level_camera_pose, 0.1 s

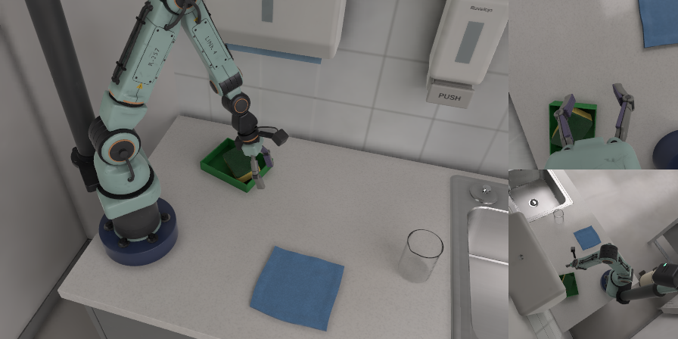R 29 745 751, 32 94 -9, -29 1 -96, 64. Camera 839, 0 70 72, 100 -1 0
R507686438532594491471501404064

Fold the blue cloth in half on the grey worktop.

R516685421521598494468501405061
